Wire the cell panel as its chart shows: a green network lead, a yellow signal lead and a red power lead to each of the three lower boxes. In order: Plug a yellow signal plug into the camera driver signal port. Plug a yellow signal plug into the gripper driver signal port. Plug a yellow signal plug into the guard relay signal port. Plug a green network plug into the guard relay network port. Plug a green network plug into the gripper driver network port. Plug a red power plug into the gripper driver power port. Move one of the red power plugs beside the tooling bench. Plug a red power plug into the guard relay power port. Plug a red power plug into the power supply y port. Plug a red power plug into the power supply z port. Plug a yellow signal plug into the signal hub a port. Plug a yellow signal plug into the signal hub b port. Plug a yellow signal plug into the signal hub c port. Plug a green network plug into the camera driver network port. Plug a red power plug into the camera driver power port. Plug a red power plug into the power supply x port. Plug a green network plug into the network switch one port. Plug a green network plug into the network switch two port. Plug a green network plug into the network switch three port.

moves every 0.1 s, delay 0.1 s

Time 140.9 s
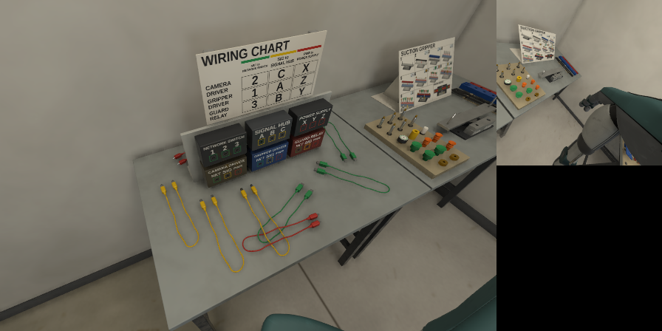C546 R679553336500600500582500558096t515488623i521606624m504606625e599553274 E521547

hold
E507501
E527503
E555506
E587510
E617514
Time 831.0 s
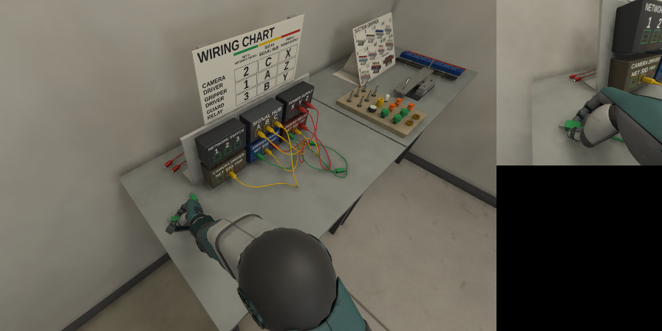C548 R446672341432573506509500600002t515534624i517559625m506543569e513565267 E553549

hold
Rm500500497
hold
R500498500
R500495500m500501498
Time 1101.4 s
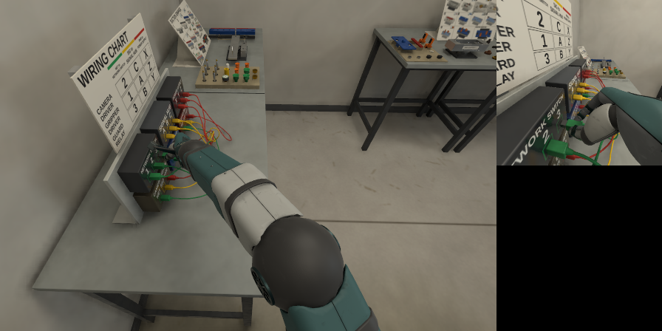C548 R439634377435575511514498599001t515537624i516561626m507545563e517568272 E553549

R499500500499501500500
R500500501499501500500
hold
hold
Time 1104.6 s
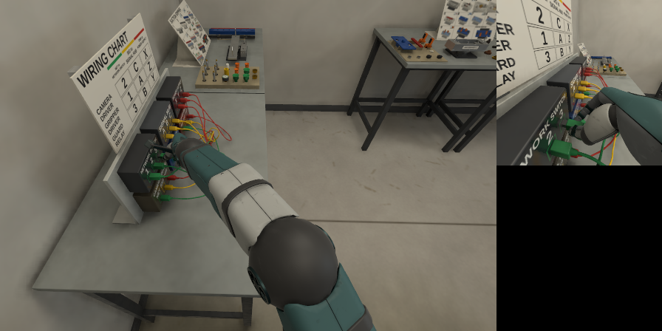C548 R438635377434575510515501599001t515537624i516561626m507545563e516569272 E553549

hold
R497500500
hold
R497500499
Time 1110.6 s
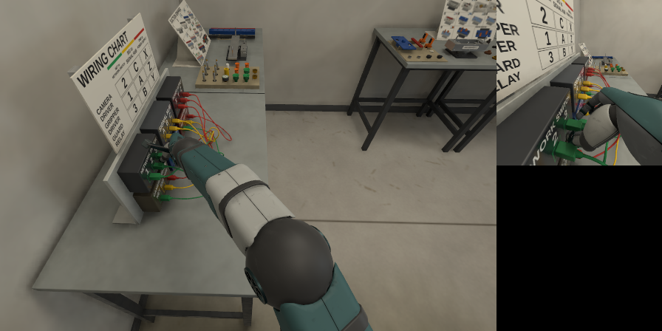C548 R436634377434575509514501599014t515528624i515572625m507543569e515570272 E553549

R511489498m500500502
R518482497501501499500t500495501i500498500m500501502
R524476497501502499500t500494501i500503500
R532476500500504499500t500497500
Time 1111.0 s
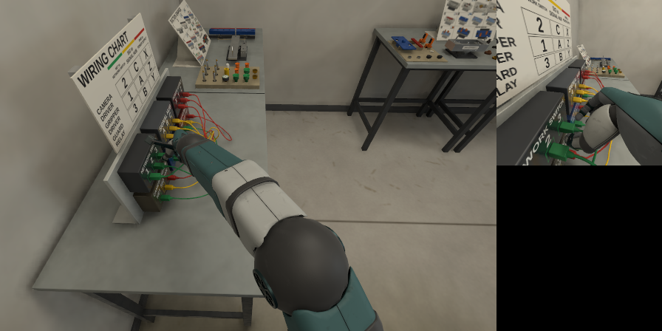C548 R441629376435575510516500599018t515523624i515569625m506543573e517566271 E553549

R539479504500505500500t500495500i500506500
R544484507500507500500t500490500i500511500
R546487508499507500500t500495500i500505500
R546490506499507500500t500486500i500514500
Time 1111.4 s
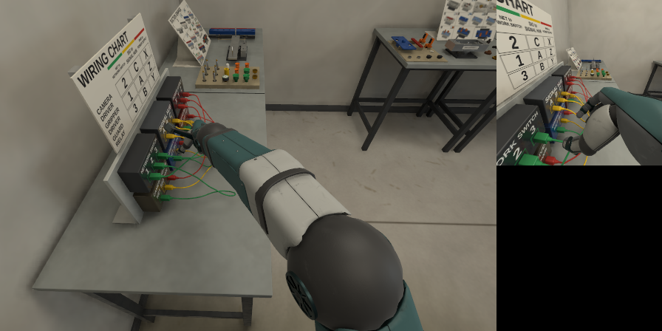C548 R457621378436575516523500597031t515515625i515579625m506544574e525558267 E553549

R546493504500507501500t500496500i500504500
R546495498500507500500t500486500i500514500
R546495491500506500500t500494500i500506500
R545495485499506500500t500485499i500515499
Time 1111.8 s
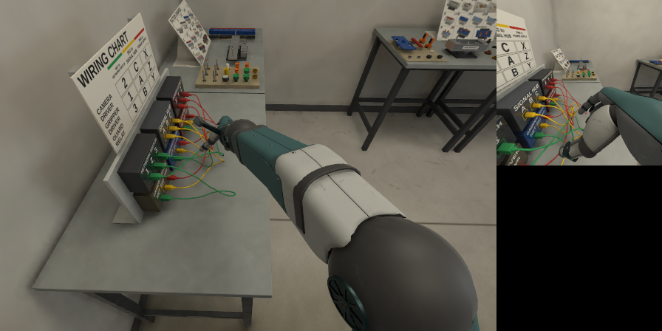C548 R476618378437575522533500594049t515504625i515591626m506544574e533552263 E553549

R543496483499505500500t500485498i500514498
R538498481500505499500t500488498
R532499481500504499500
R524500484
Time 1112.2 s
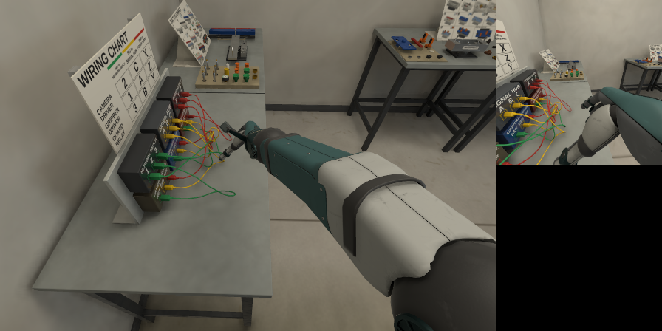C548 R493617371439575526540500592071t515488623i515605624m506544574e540544254 E553549

R517500489499502499500
R510500494
R504500498
R501500500500500500500
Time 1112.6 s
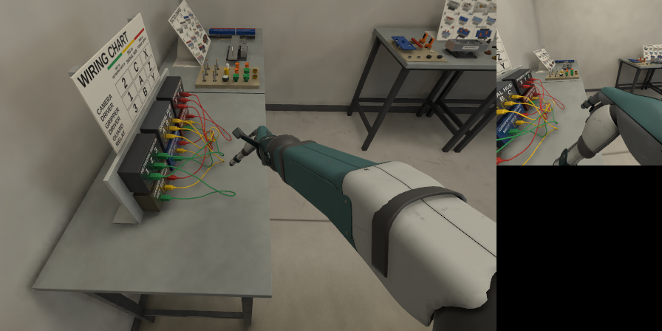C548 R499617367440575528542501591072t515488623i515605624m506544574e543541249 E553549

hold
hold
hold
hold
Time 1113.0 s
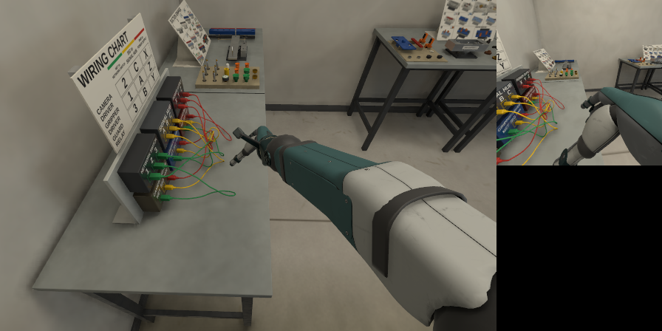C548 R499617367440575528542501591072t515488623i515605624m506544574e543541249 E553549

hold
hold
hold
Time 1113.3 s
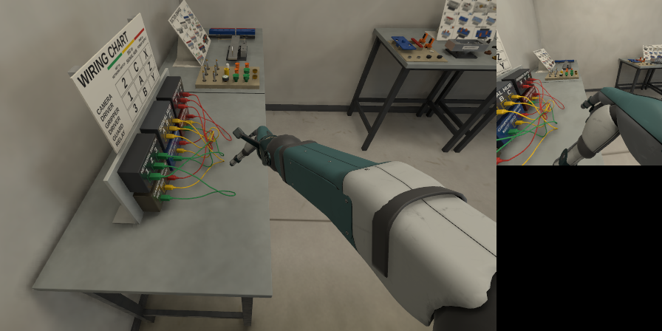C548 R499617367440575528542501591072t515488623i515605624m506544574e543541249 E553549

hold
hold
hold
hold
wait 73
done
